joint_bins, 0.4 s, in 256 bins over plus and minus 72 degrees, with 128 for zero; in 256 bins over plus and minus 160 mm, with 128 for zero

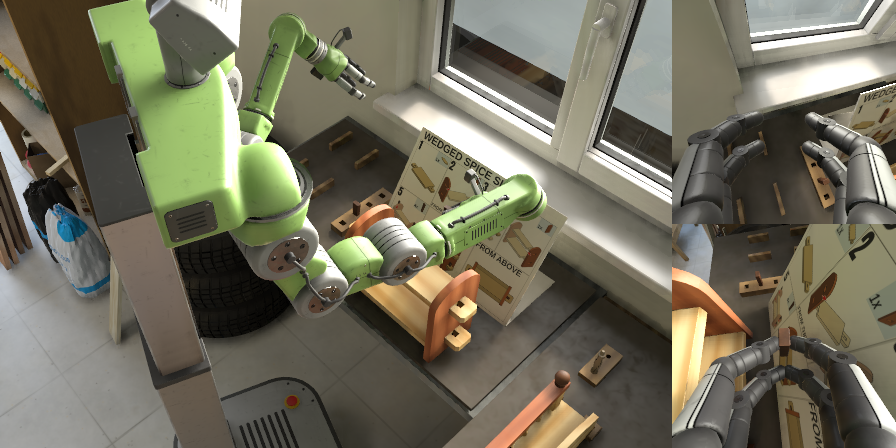R joints -7 20 48 25 82 -123 42, 563 23 994, -20 61 -77, 97 23 -6, 5, tips 18 -10 146, 18 11 147, -18 5 145, -18 -4 145. L joints 44 -30 83 71 69 -112 94, 503 417 1128, 69 -9 -72, -2 -100 10, 44, tips 18 30 147, 18 -30 147, -18 -30 147, -18 30 146. Torso joints 808. Base. Camera -80 -907 2201, 24 63 -74, 92 -38 -3

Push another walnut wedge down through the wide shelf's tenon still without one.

148 139 117 121 127 122 113 0 128 128 128 128 128 128 128 128 128 128 128 128 128 128 128 128 128 128 128 90 128 128 128 128 128 128 128 128 128 128 128 128 128 128 128 128
